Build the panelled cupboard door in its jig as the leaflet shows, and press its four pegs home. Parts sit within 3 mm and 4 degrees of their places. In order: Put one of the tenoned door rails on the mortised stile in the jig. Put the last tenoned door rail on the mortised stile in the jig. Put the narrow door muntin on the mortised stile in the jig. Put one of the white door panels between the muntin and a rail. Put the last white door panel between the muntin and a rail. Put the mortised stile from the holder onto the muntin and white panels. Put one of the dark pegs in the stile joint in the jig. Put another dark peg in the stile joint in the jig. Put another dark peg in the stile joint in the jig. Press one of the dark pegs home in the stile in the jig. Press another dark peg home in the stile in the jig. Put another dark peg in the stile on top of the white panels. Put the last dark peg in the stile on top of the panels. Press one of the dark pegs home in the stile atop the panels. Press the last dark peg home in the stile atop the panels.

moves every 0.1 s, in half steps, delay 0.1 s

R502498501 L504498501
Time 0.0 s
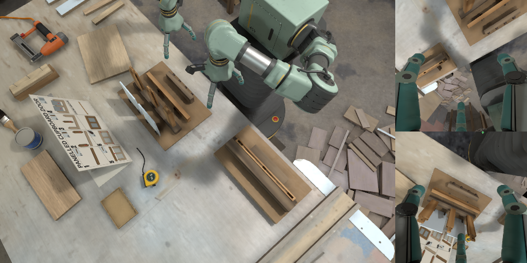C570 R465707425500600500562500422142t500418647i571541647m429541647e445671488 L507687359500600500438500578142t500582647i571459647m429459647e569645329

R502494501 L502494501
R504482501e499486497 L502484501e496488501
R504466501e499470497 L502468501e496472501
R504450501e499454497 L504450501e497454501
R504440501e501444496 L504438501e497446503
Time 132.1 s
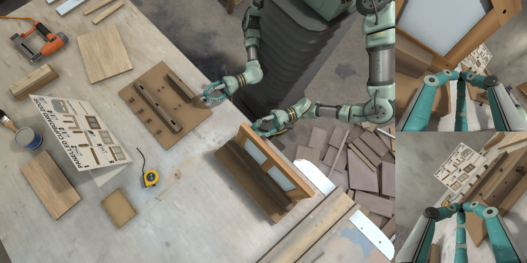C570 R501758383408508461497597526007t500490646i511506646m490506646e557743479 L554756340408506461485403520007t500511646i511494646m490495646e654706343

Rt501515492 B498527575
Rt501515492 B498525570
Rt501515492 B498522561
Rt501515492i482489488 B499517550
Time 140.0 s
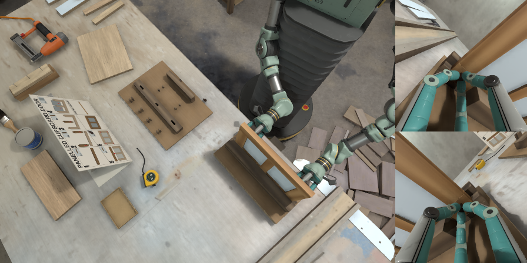C570 R540765334424508435489597523007t500490646i511506646m490506646e569738437 L587764277424507436480403514007t500511646i511494646m490495646e674711343

Rt501511495i486492492m513492492 Lt500490495i486508492m514508491
R497498503t500504499i495497498m505497498 Lt500497499i495503498m505503498
R499498504t500499500i501500500m499500500 Lt500501500i501500500m499500500
Rt500498500i502501500m498501500 Lt500502500i502499500m498499500
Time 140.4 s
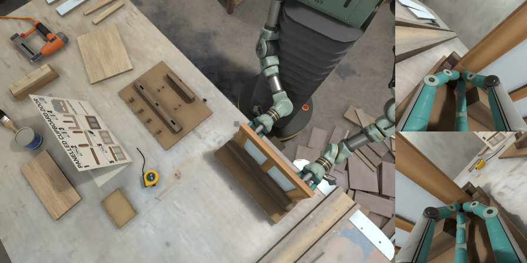C570 R540765334424508435490597523009t500488647i511506647m489506647e569738437 L587764277424507436480403514009t500512646i512494646m489495646e673711343

Rt500497499i503502499m497502499 Lt500503499i503498499m497498499
Rt500496499i503502499m497502499 Lt500504500i503498500m497498500
Rt500491499i507504500m493504500 Lt500508500i506496500m493495500
Ri505503501m495503501 L501494504i504497501
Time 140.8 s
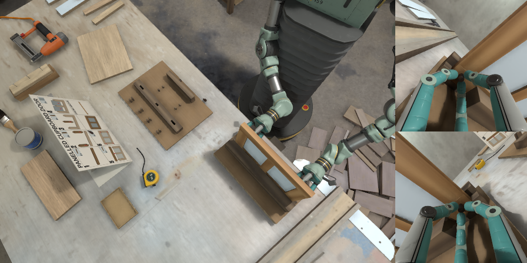C570 R540765333424508435490597524016t500484646i514508646m486508646e568738437 L587765277424507436479403514016t500516646i515492646m486493646e673711343

Rt500495501m496502501
hold
Li501499500
R501498504 L501498504
R504498508 L504498508
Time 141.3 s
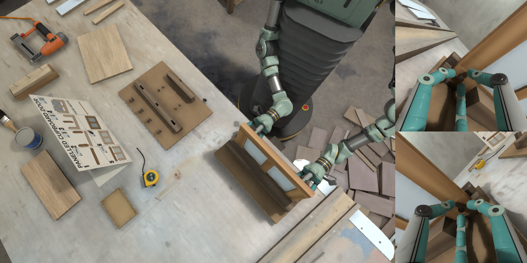C570 R540765334424508435490597524028t500478647i519511647m481511647e568738437 L587764277424507436479403514028t500522646i519489647m481489646e674710343

R512498514 L512496514
R519496521 L521494519
R515496518 L518494516
hold
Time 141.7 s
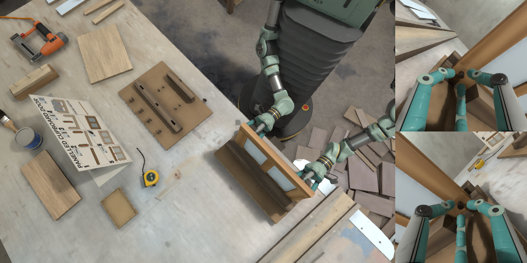C570 R542765336424508435490597524028t500478647i519511647m481511647e569739439 L590764279424507436479403514028t500522646i519489646m481489646e676710343

hold
R499498502t500505500i496498500m504498500 Lt500497500i497502500m503502500
Rt500506500i495497500 L499496504t500496500i496502500
Rt500506500m505497500 Lt500496500i496502500m503502500
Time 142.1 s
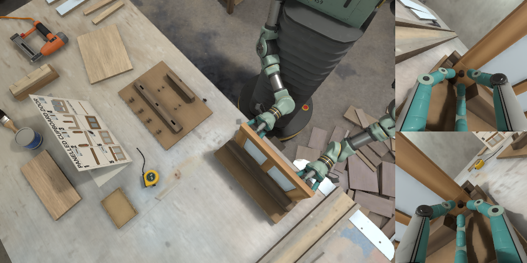C570 R543765336424508435490597524026t500479647i518510647m482510647e570740440 L590764279424507436479403514027t500521646i519489646m481489646e677710344

Rt500506500i495497500m505497500 Lt500496500i496502500m504502500
Rt500506500i495497500m505497500 Lt500496500i496502500
Rt500506500i495497500m505497500 Lt500496500i496503500m504502500
Rt500506500i495497500m505497500 Lt500496500i496503500m504502500
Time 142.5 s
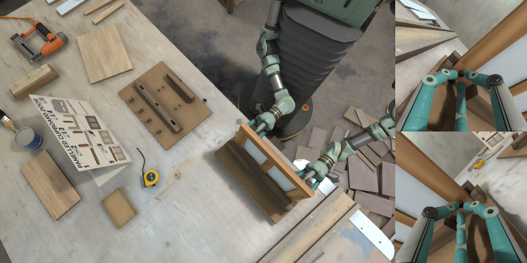C570 R543765336424508435490597524010t500488647i511507647m488507647e570740440 L590764279424507436479403514016t500515646i513492647m486492646e678710344

Rt500506500i495497500m505497500 Lt500496500i496503500m504502500
Rt500506499i495497499m505497499 Lt500496500i495502500m504502500
Rt500502499i497498499m502499499 Lt500496500i495502500m504502500
Rt500509495i489493493m511494493 Lt500496500i495503500m504502500
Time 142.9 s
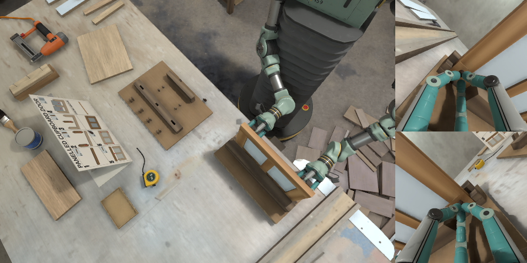C570 R543765336424508435490597524000t500493648i507504648m493505647e570740440 L590764279424507436479403514005t500510646i509495647m490494646e678710344

Rt500518489i478487484m521487484 Lt500496500i496503499m504503500
Rt500526483i470482473m530482474 L499496502t500496500i497502499m504503500
Rt500526482i469482472m531482473 L494496498t500499499m502501499
Rt500526482m530482473 L489498494t500492495i488507493m510506493
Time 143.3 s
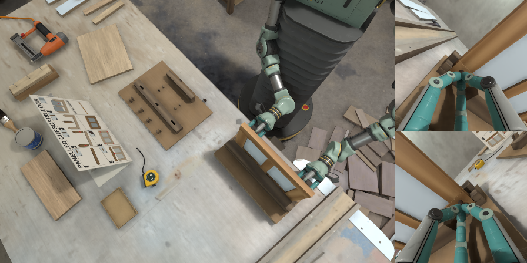C570 R543765336424508435490597524000t500495646i505504646m495504646e570740440 L590764279424507436479403514000t500508647i507496648m493496648e678710344

L486496491t500483490i477513484m521512485
L484496491t500479487i472516478m526515480
L482494490t500483490i477513483m521512485
L481494488t500487493i482510488m516509489
